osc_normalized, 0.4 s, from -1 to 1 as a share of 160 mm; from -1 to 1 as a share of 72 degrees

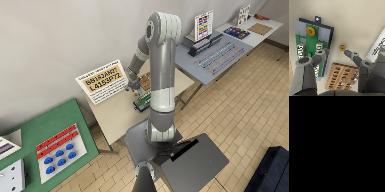R 493 -66 100, 0 0 -100, 95 32 0, 46, tips 0 -36 176, 30 125 157, 0 34 178, -30 125 157. Base. Camera -1 122 872, 46 -26 -85, -50 -87 0

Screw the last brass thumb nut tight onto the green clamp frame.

[0.190, -0.046, -0.285, 0.002, 0.001, 0.528, 0.39, 0.000, 0.000, 0.000, 0.000, 0.000, 0.000, 0.000, 0.000, 0.000, 0.000, 0.000, 0.000, 0.000, 0.000, 0.000]
